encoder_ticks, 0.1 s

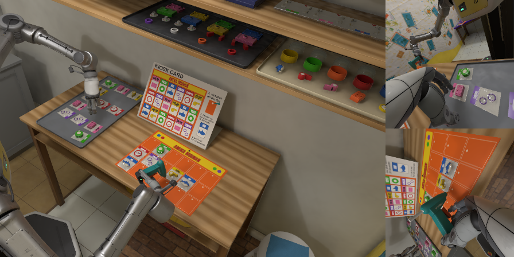R joints 22 59 -10 108 111 -70 100, 579 -251 101, -11 99 3, 42 8 -90, 46, tips 14 24 137, 28 109 136, 8 64 128, -14 64 126. L joints 86 80 -89 114 134 -56 -69, 524 264 85, 1 -1 -100, 23 97 -1, 54, tips 13 -15 134, 26 -86 135, 7 -85 135, -11 -44 71. Torso joints 612. Base. Camera 282 -952 1063, 43 60 -68, 86 -51 9
2294,2724,1931,3280,3310,1252,3181,46,14,24,137,28,109,136,8,64,128,-14,64,126,3032,2962,1036,3346,3575,1407,1264,54,13,-15,134,26,-86,135,7,-85,135,-11,-44,71,612,0,0,2048

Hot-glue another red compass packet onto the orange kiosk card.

2294,2725,1932,3281,3309,1253,3181,31,23,69,122,28,109,136,6,49,120,-12,48,119,3017,2954,1061,3327,3601,1321,1164,53,12,-15,134,26,-86,135,7,-86,135,-11,-43,71,612,0,0,2048
